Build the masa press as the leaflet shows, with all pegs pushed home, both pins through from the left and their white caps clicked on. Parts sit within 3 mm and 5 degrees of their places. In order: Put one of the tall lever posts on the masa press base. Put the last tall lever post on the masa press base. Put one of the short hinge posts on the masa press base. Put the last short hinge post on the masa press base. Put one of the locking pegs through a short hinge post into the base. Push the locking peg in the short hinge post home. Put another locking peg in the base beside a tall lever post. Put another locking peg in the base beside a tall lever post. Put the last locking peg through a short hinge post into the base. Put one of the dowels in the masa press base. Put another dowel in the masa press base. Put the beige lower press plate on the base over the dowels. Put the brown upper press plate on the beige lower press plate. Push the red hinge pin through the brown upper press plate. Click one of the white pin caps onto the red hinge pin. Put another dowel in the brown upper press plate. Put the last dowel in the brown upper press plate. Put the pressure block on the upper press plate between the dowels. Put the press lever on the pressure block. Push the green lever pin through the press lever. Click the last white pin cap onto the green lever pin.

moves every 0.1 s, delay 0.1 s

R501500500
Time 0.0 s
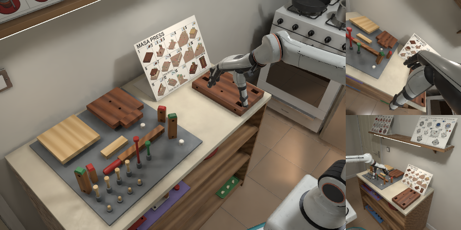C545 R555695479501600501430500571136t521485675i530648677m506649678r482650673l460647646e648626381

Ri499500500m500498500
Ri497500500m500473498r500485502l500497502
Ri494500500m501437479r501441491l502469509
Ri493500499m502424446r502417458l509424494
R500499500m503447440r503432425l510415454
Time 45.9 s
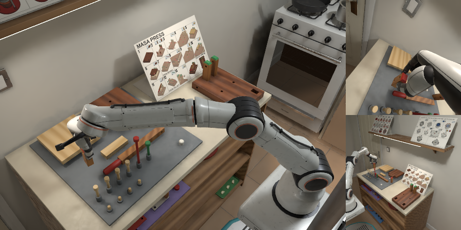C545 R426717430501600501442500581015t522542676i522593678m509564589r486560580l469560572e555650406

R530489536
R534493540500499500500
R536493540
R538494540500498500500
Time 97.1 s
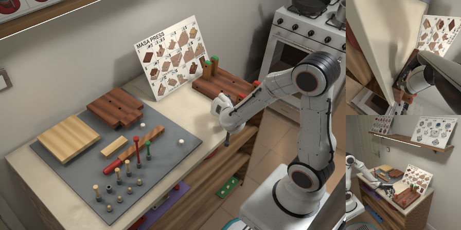C545 R574758518563551559427514566001t523548676i523581678m509562596r486558584l470557576e599629423

R500500500m500500496r500501497l500501497
R500500499
Rt501522493i503481493m500501497r499502498l500501498
Rt501514496i502488496m500501497r499502498
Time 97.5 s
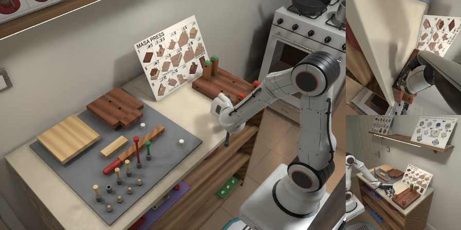C545 R574758518563551559427514566001t522549676i523581678m509562592r486559581l470559573e599629423

Rt501511497i502491497m500502498l500501499
Rm500502498r500502499
Rm500501499
hold
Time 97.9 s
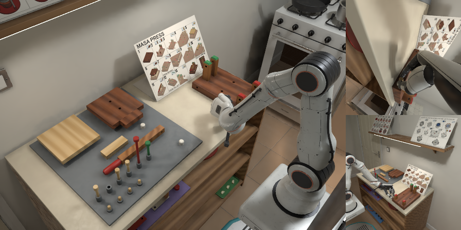C545 R574758518563551559427514566003t522549676i523583678m509564589r486561579l469560572e599629423

hold
R500500499
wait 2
R500500500
hold
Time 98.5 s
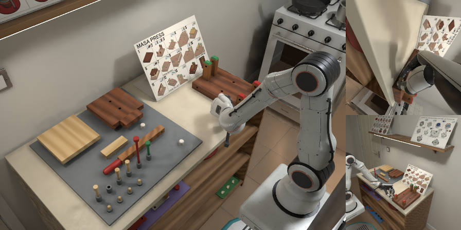C545 R573758518563551559427514566003t522549676i523583678m509564589r486561579l469560572e599629423

Rt502512497i501488496
Rt503516496i502484495
R500500499t503518495i502482494
R499499499t503511497i502489497
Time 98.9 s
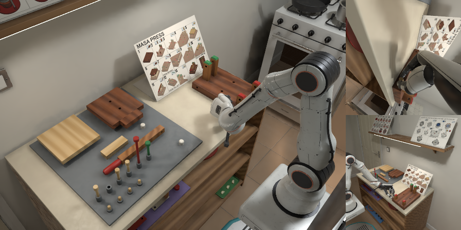C545 R573758518563551559427514566003t522549676i522582678m510564588r486561579l469560572e599629423

R499500498t503513496i502487496
R499500498t503515495i503484494
Rt502513496i502486495
Rt503515495i503484494
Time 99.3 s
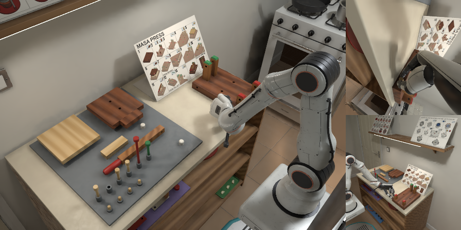C545 R573758518563551559426514566003t522549676i523582678m510564588r486561579l469560572e599629423

Rt503518494i503482494
Rt503520493i503480492
Rt504524492i504476491
R501500500
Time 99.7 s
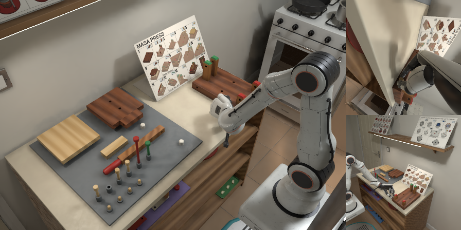C545 R573758518563551559426514566002t522550676i522582678m510564588r486561579l469560572e599629423

R502500501
R502500502
R503500502
R504500503
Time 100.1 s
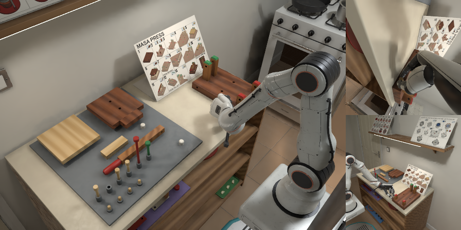C545 R573758518563551559426514566002t523550676i523582678m510564588r486561579l469560572e599629423

R504501503
R503501503
R504500502
R504500503
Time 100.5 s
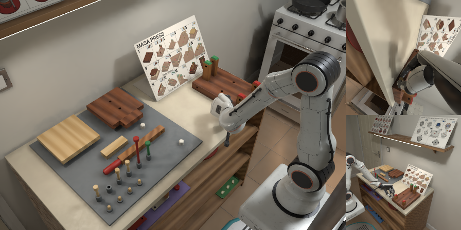C545 R574758518563551559426514566002t523550676i523582678m510564588r486561579l469560572e599629423

hold
R504501503
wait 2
Rt501512497i501488496
Rt499500500i500499500
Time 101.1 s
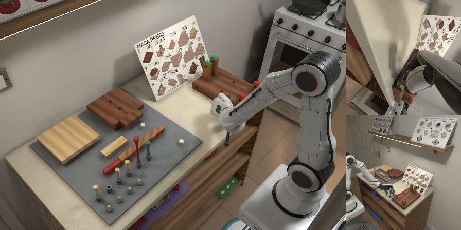C545 R574758518563551559427514566002t524550676i523583678m510564588r486561579l469560572e599629423

Rt500499500i500501500
Rt500498500i500501500
Rt500497500i500502500
Rt500496500i500502500
Rt499490501i499510500m500498506r500497504l501498504
Rt497488501i498511499m500499506r500496505l500498504
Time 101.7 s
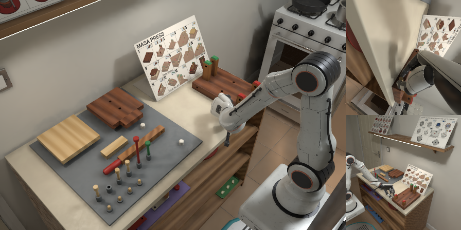C545 R574758519563551559426514566005t524548675i523585678m510564589r486561580l469560572e599629423

Rt497486502i498512500m499498511r500497509l501497508
Rt496485502i498508500m499500506r500499507l500499505
R501500498t495485502i498505500m499501506r500499505l500500504
R494499493t497497501i500498500m500500506r500500505l501499505
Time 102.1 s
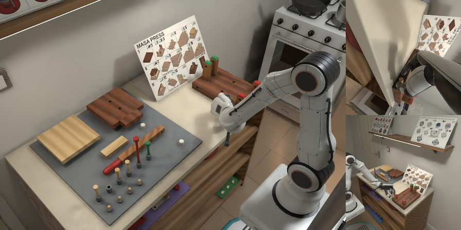C545 R574758519563551559427514566020t524539676i521598678m509562599r486557589l469557580e599629423

R485494485500500501500t499503500
R478487476499501502500t501506500
R475479472498503503500t501502499i500499500
R473471473497504504500t501508498i501494499m500500499r500500499l500500499
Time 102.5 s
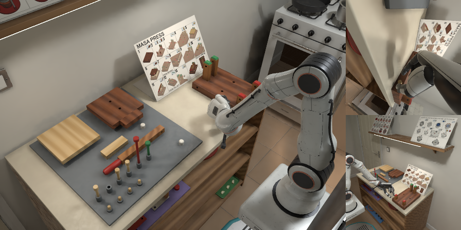C545 R567755511562553558427513567019t521539677i522596678m509561605r486557593l470555584e601627417

R472465474496505505500t500501500i500499500m500500501r500500501l500500501
R471464474495506506500t500502500i500497500m500500501r499500500l501500500
R471466473495507508500t501509498i501490498m500500497r500500497l500501497
R470468470494507509500t500499500i499500500m500501500r500499500l500500499
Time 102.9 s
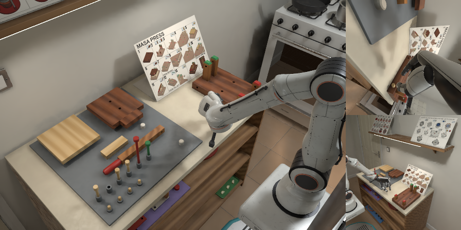C545 R555741499561560551431510571014t522542676i522593678m509561605r486557594l470556584e609626409

R470471468493508511500t500505499i500495499m500500499r500500499l500500499
R471475468493508513500t499493502i499505502m500500503r500500502l500500502
R471476467493508514500i499503501l500500502
R471477466492508513500
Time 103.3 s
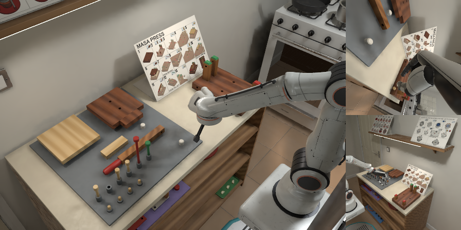C545 R541730485554575539437505578011t522543676i522591678m509561605r486557593l470556584e615625406

R470478466492508513500
R470479466492508514500
R471478465492508514500
R472478465492508514500
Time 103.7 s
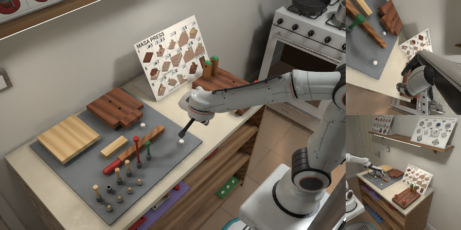C545 R528722469541588525445501584016t521540677i521593678m509562606r486557594l470556585e617625405

R471478465492508514500
R470480464492508514500
R469483465493508514500
R467487468494509515500
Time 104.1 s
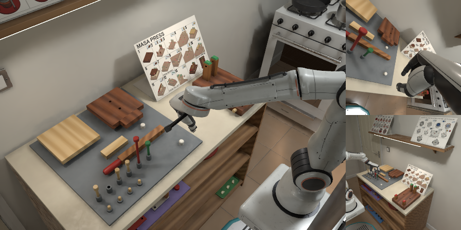C545 R514714453524596513455500589016t521540677i521593678m509562606r486557594l470556585e617625405

R467491471495509515500
R467495472495508515500
R468497472495508515500
R469497471496508515500
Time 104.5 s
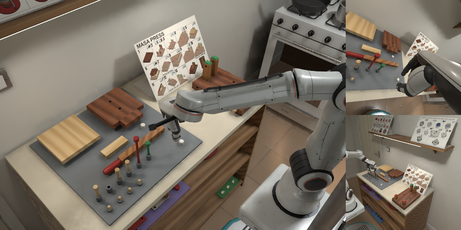C545 R498711440504600504467497594016t521540677i521593678m509562606r486557594l470556585e612625405

R469496470496509516500
R469498470496509516500
R470499472496508515500
R469498471496508515500
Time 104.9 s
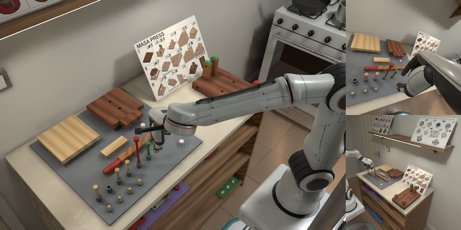C545 R483710426482598500481496598016t521540677i521593678m509562606r486557594l470556585e606626404

R469498470496508515500
R468498470496508515500
R467501473497507514500
R464505476497506513500
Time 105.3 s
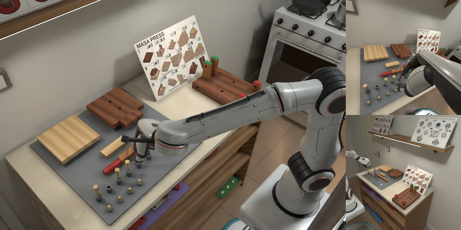C545 R468709413461592499494499600016t521540677i521593678m509562606r486557594l470556585e597628401

R460510480498506511500
R458513486499505509500
R457517489500505508500
R459519491500504507500
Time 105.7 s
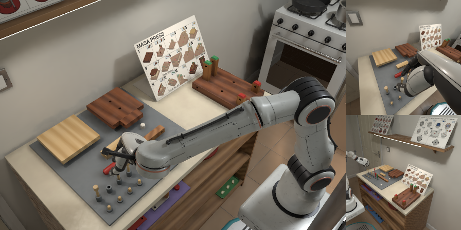C545 R449714405448586502504500600016t521540677i521593678m509562606r486557594l470556585e580634395

R467524493500503506500
R479530496500502505500
R490531499
R498526500
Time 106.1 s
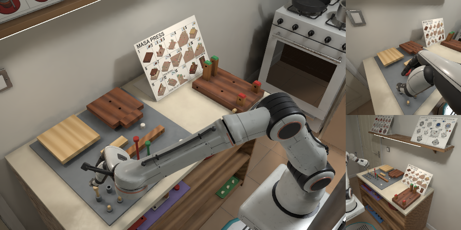C545 R436725402443582505509500600016t521540677i521593678m509562606r486557594l470556585e568641391

R501516501
R502506501
hold
hold
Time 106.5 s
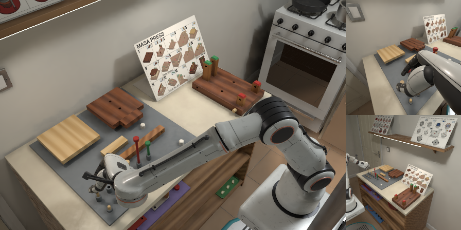C545 R435732402442582504508500600016t521540677i521593678m509562606r486557594l470556585e567642391

hold
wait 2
R502498501
hold
hold
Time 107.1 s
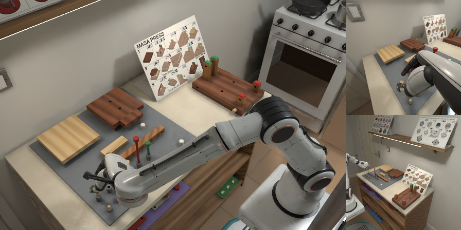C545 R436731402442582504508500600016t521540677i521593678m509562606r486557594l470556585e567642391

hold
R501501500
R501503500
R500506500
R500508500500501500500
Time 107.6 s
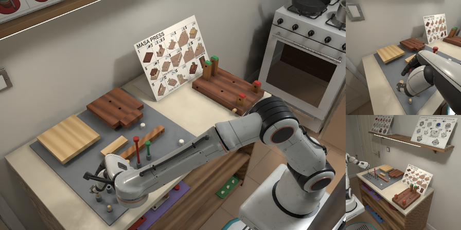C545 R435733402442582504508500600016t521540677i521593678m509562606r486557594l470556585e566643391

R501509501
R501509501
R502509501
R501508501
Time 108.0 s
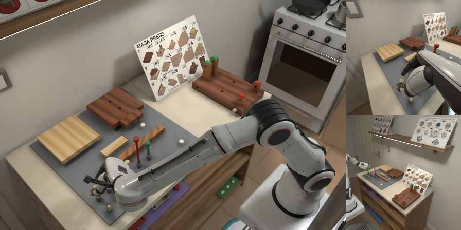C545 R435737403442582505509500600016t521540677i521593678m509562606r486557594l470556585e564644391

R501506500
R501504500
R501501500
hold
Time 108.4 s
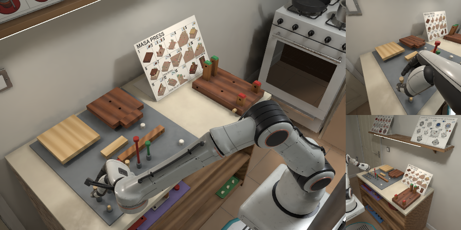C545 R435740403442582505509500600016t521540677i521593678m509562606r486557594l470556585e563645390

hold
Rt500507500i500495500
hold
Rt500506500i501494500
Rt500505500i501494500
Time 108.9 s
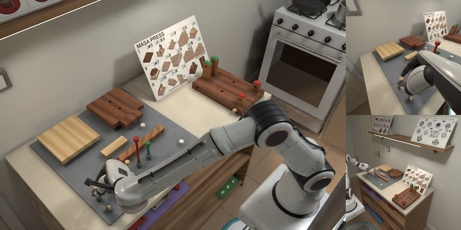C545 R435740403443582505509500600007t521547677i522588678m509561606r486557594l470556585e563645390

Rt500505500i501495500
Rt500505500i500494500
Rt500505498i500495498m500500499l500500499
Rt501514495i502486495m500500496r500501497l501500497
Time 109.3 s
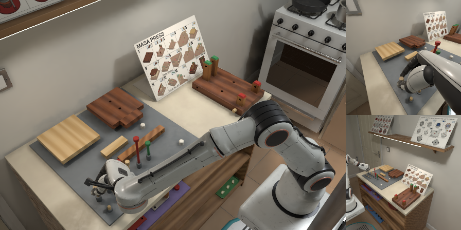C545 R435740403442582505509500600002t521549677i522584679m509562606r486557594l470556585e563645390

Rt502523491i504478491m500499495r500500496l501501496
Rt502524491i504476491m500500495r500500496l501501496
Rm500500495r500500496l501501496
Rt503523492m500500495r500500496l501501497
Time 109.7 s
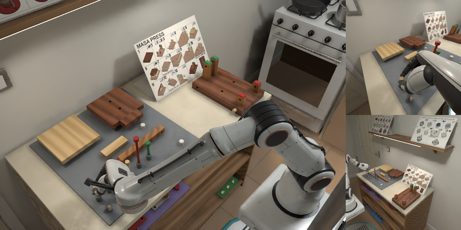C545 R435740403443582505509500600000t521551676i522583678m509562599r486557589l470557580e563645390

Rm500500496r500501496l500501497
Rm500500496r500501496l500500497
Rm500500496r500501496l500500497
Rm500500496r500501496l500501497
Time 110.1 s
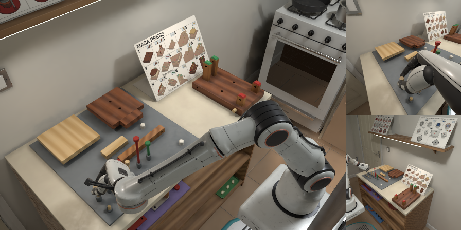C545 R435740403443582505509500600001t521551676i522583678m510562594r486558584l470557576e563645390

Rm500501496r499501497l500501497
R501497501
R501495501m500501498r499502498l500501499
R501492500
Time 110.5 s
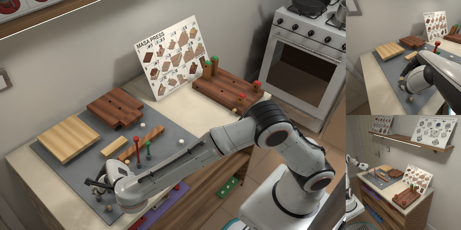C545 R435739403442582505509500600001t521551676i522583678m510563590r486559580l469559573e564644391

R502490499
R502488499
R501486500
R500484500
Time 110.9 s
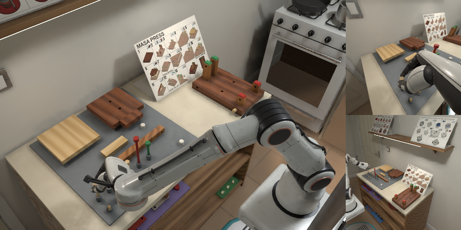C545 R435734402442582505509500600001t521551676i522583678m510563590r485560580l469559573e565643391

R501482500
R501476500
R500466500
R501461502
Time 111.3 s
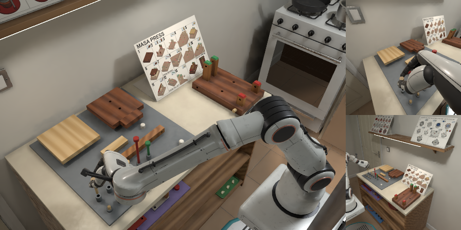C545 R435724402442582505509500600001t521551676i522583678m510563590r485560580l469559573e568641392

R503457505500499499500
R506462512500498497500
R508466523500496495500
R512473532500495493500
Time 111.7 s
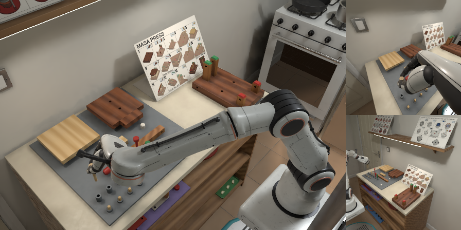C545 R437708408446584503506500600001t521551676i522583678m510563590r485560580l469559573e574637395

R514475537500494492500
R515476540500494492500
R515476541500494492500
R517478540501494491500
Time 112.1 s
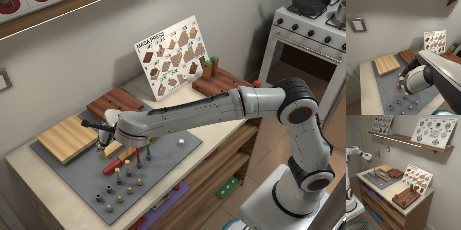C545 R443698424457590498496500600001t521551676i522583678m510563590r485560580l469559573e580633402

R519482540502493490500
R521489539502493489500
R522496540503493487500
R522501540504492486500
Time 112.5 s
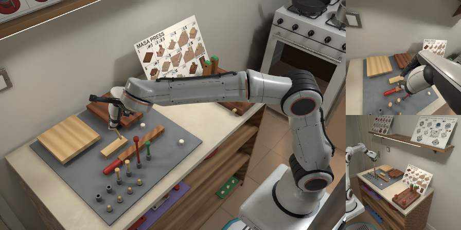C545 R453694441473596497485499599001t521551676i522583678m510563590r485560580l469559573e584632407

R523504541504491486500
R524504541504492486500
R523502539505492487500
R522502538505492487500
